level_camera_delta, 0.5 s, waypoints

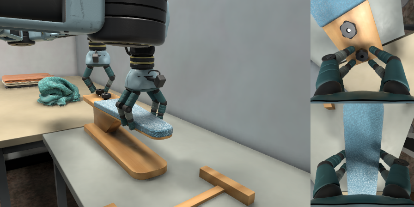R -30 204 617, 0 100 0, -84 0 -55, 62, tips 19 -38 131, 19 40 131, -19 43 131, -19 -42 131. L -198 174 883, 1 100 0, -99 1 -11, 30, tips 19 23 131, 19 -24 131, -19 -24 131, -19 23 131. Base. Camera 1115, 0 25 97, 100 -1 0

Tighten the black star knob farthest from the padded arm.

R500500500500500500485t500520497i500463490m500460490r500540489 L500498500500381500501t500500500i500500500m500498500r500500500 B500500500
